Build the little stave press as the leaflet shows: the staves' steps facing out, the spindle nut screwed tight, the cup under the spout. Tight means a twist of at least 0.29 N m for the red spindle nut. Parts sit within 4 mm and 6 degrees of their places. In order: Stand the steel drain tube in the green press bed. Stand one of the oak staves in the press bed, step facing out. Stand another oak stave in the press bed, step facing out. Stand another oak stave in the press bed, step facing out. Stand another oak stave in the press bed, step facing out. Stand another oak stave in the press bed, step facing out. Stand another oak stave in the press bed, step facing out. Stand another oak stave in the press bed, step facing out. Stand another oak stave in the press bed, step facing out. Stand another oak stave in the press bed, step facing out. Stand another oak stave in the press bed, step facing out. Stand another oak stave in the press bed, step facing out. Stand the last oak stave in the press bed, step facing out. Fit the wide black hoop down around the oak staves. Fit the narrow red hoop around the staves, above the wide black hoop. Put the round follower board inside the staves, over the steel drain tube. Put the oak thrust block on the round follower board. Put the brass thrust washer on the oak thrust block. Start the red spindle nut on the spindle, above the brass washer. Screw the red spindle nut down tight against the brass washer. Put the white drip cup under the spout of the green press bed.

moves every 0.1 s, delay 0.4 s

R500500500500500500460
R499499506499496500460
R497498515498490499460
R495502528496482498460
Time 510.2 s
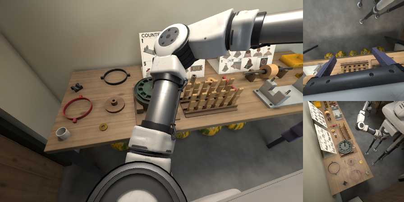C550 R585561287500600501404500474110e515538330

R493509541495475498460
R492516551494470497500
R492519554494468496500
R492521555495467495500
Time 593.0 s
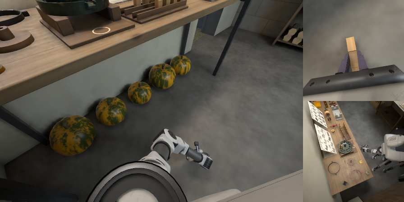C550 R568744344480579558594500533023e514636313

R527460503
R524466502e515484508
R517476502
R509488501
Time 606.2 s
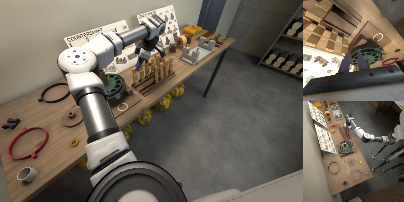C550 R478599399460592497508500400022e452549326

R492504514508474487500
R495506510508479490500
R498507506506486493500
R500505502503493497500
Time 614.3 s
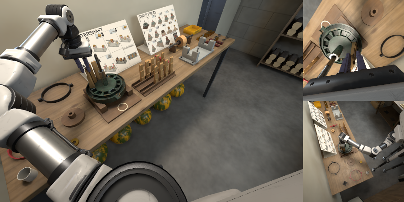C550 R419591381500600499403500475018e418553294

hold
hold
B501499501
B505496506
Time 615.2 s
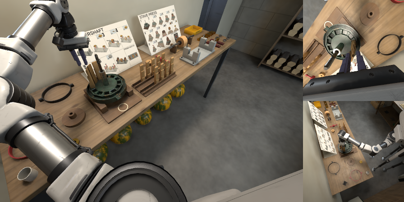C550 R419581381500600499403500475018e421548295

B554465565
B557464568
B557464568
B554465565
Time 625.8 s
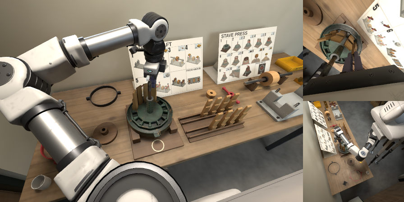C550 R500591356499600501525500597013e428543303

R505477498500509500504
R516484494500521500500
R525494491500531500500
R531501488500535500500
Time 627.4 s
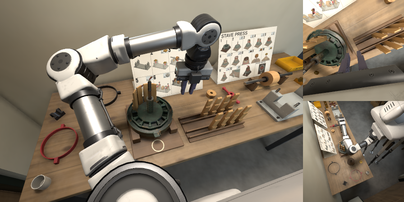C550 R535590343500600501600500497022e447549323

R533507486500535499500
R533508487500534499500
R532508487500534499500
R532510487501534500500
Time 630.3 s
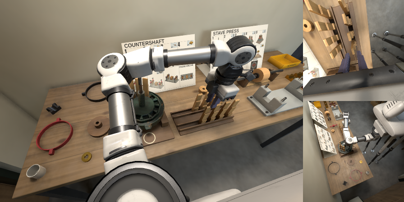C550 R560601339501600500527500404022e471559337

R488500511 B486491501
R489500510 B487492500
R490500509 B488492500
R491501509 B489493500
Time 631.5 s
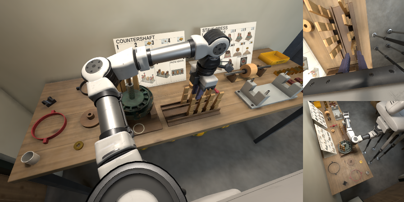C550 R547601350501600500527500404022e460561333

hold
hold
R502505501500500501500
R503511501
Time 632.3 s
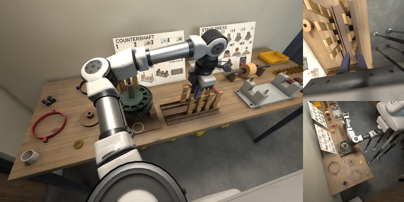C550 R546602352500600500527500404022e460561333

R500505500
hold
hold
R500500500500500500478
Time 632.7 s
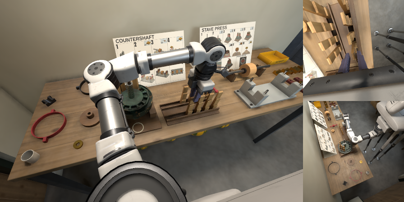C550 R547607352499600500527500404022e460563333

hold
hold
hold
hold
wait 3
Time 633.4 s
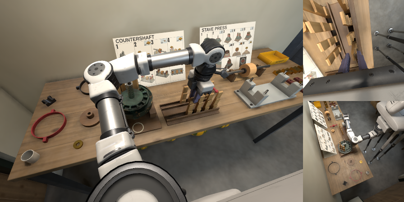C550 R547608352499600500527500404022e460564333

R500488500
R500475500e502477497
R500463501500502500500e503466495
R496458500500505500500e502469494
R480460496500514500500e485471486
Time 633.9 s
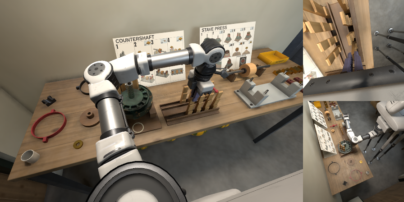C550 R547608352499600500527500404007e460564333

R462466490500523500500e468476477
R449476486500527500500e456488472
R443486485500526500500e451493466
R440493485500525501500e450498462
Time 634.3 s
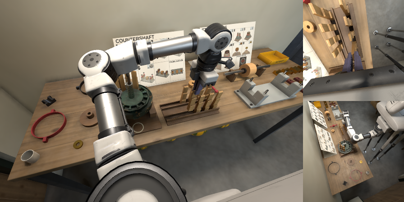C550 R547597352499600500525500403007e461553331

R439496484500525501500e451496455
R439497484500525501500e454497451
R439496485500525501500e457498447
R439497487500526501500e462498444
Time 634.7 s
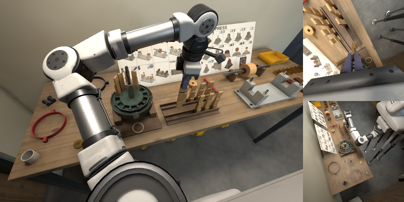C550 R528584347500600501489501401007e444547320

R438497490499526500500e467503445
R438496496500527500500e474503448
R439497505500528501500e482498454
R445497521500529501500e491495471
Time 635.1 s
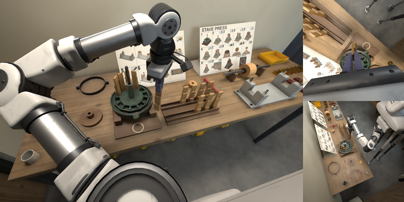C550 R503583340499600502455501411007e425546300

R452498534500528501500e498495490
R460500544501526501500e502502509
R467503546501523501500e504507520
R480509534501515501500e503511519
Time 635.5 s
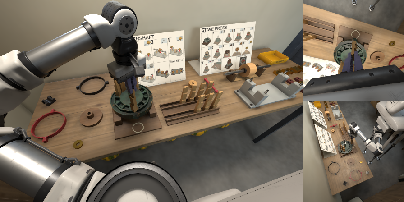C550 R477581338500600501424501435007e413546278

R490514519501508501500e501510510
R497511507
hold
R501501501
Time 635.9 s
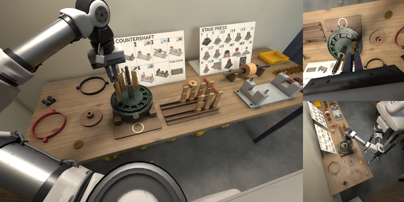C550 R460581354500600501406501467007e414547279

hold
hold
hold
R501503498499500501500e501496500
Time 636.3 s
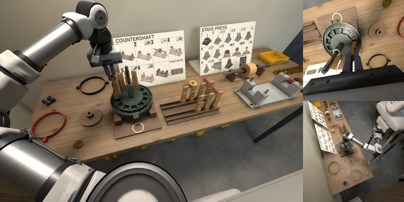C550 R457584358500600502404500474007e414549282

R501508497498500501500e501493498
R501511497e501493497
R500511499499500500500e501495498
R500511500e500498498
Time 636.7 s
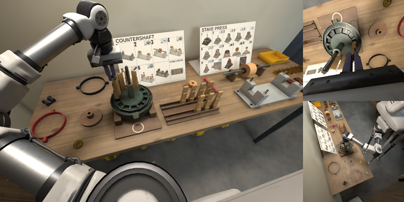C550 R457585358500600502404500474007e414549282

R500510500
R500507500
hold
hold
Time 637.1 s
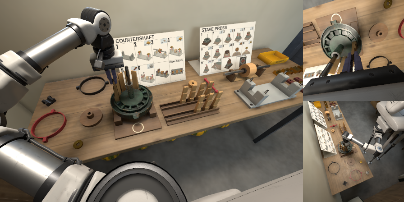C550 R458589358499600500404499474007e414547281

R500501500500500500514
R500501500500500500511
hold
hold
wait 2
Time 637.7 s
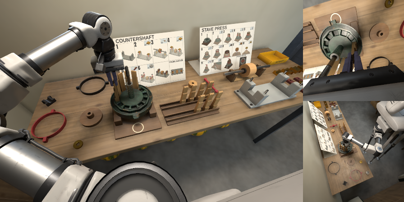C550 R458591358499600500404499473007e414548281

R500492500
R500480500
R509476490500493500504
R524483473500482500500
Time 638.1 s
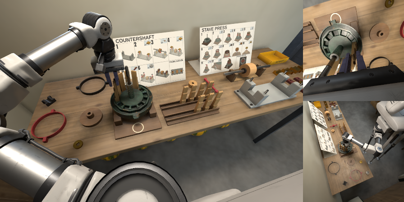C550 R458592358499600500404499473018e414548281

R539494462499474500500
R549502462499470499500e504486494
R556508474499468499500e508492512
R562511491499466499500e514500535
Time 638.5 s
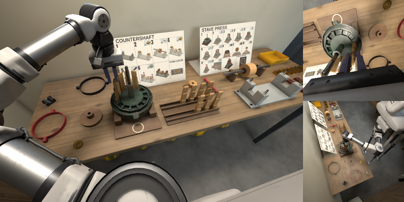C550 R459586356499600500405499470018e415544280

R564511507499467499500e522502551
R563512518500468499500e529506558
R561511525500470500500e534511560
R559511529500471500500e540510557
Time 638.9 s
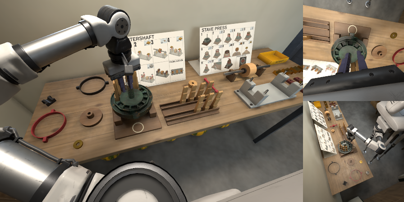C550 R478585343499600499424499435022e417538278

R559512531500471499500
R559512531500471499500e547508546
R558512531500472500500e549512543
R556515530500473500500
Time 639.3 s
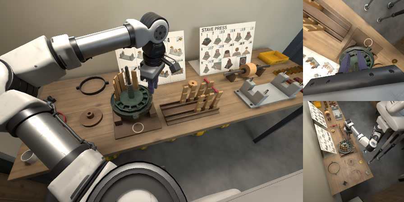C550 R500589347499600499456499410022e428541301

R547516526501477500500
R533516518501484500500
R518512511501491500500
R507507506
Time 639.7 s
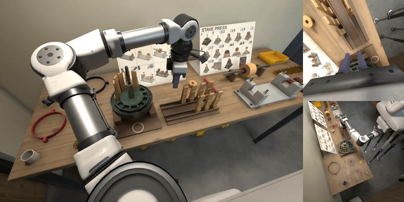C550 R524594360500600498496498400022e448544321

R501502502501499499500
hold
hold
R499505501
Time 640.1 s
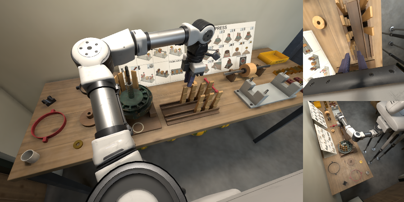C550 R542600369500600499526499403022e462545329

R497510501
R497515501
R498516501
R499514500
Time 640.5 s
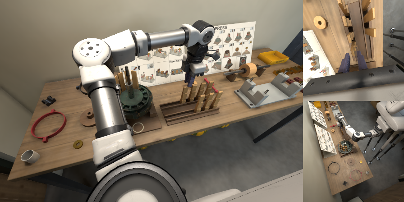C550 R542601370501600499527499404022e462545329

R500510500
R500505500
hold
hold
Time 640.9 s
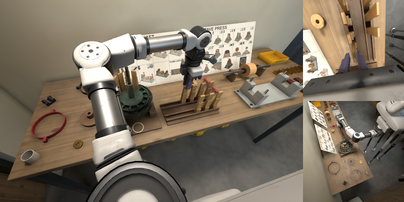C550 R542605370501600499526499404022e461548330

R500500500500500500478
hold
hold
hold
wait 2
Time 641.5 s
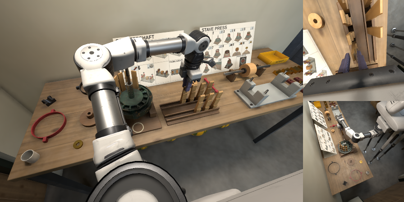C550 R541609370501600499526499404022e460549330

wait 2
R500488500
R500475500
R499463500500501500500
R495460497500503500500
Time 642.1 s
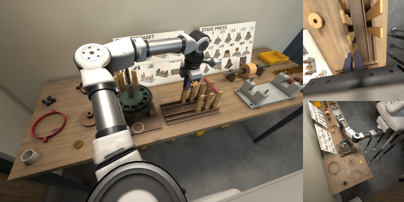C550 R541609370501600499526499404007e461549330

R479466486500509500500
R461475475500515500500
R450483468500519500500
R449486468499520500500
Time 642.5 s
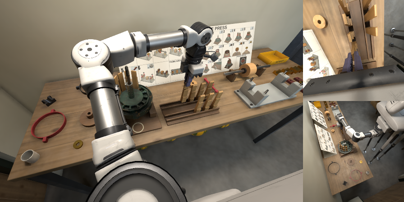C550 R541600370501600500526499403007e461545329

R448487470499520501500
R446487474499520501500
R443487479500520500500
R441487485500521500500
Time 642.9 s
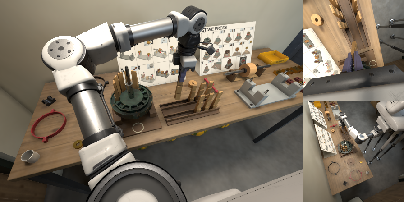C550 R531589363501600500511500401007e448541320

R439487492500521501500e469502459
R439488498499520501500e475496459
R438488503499520501500e480493460
R439491506500520500500e483499465
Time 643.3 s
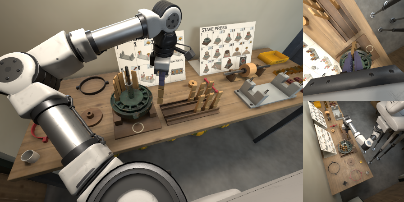C550 R506583350500600500479500402007e430544305

R444500507500520500500e487498469
R453511506500519501500e489504477
R472519503501513501500
R490522501501507501500
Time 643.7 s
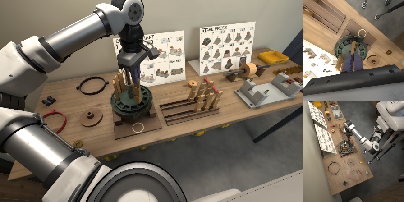C550 R481578348500600499452499412007e419544289

R500515500500503501500
hold
hold
R500500500
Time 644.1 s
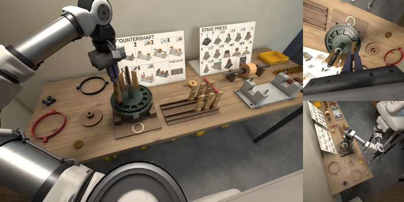C550 R462581350500600499432499427007e414546279

hold
R500504501
R501509501
R501512500
R501513500
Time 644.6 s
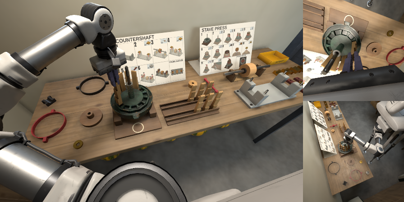C550 R462585350499600499430498429007e413548279

R500512500
R500511500
hold
R500502500
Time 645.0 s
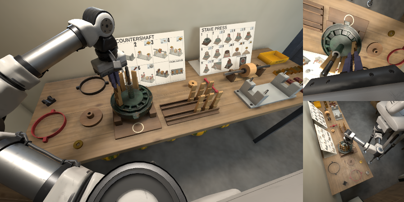C550 R462588351499600499430498429007e413550279

hold
hold
R500501500500500499514
R500501500500500500511
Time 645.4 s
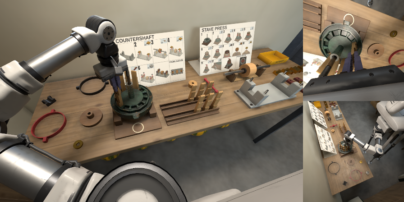C550 R462592351499600499430498429007e412552279

R500500500500500500500
hold
hold
hold
R500493500
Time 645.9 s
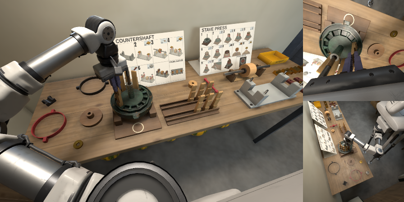C550 R462592351499600499430499429007e412552279

R500481500
R513478500500495500504
R535486501500488500500
R555497502500483500500
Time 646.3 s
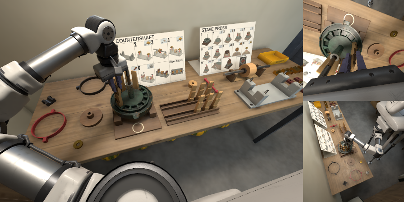C550 R462592351499600499430499429018e412552279

R562504503500480500500
R564507503500480500500
R565509502500480499500e529489539
R566509502500480499500e531498543
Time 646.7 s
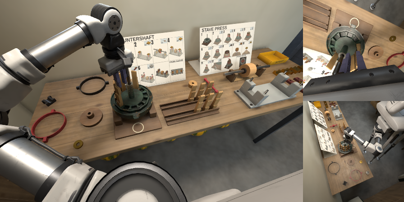C550 R471585351499600499438499422021e415547282

R565510502500480499500e534501543
R565510503500480500500e538507545
R564510502500480500500e542505542
R565510502500480499500
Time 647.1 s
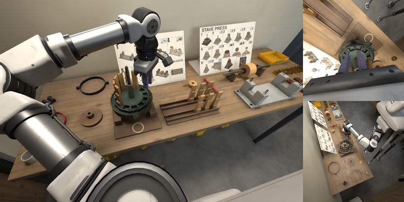C550 R498588352499600499463499407022e425540297

R564510503500480499500e548506536
R564511503500480500500e551510534
R562513502500481500500e552507528
R552514502501484500500
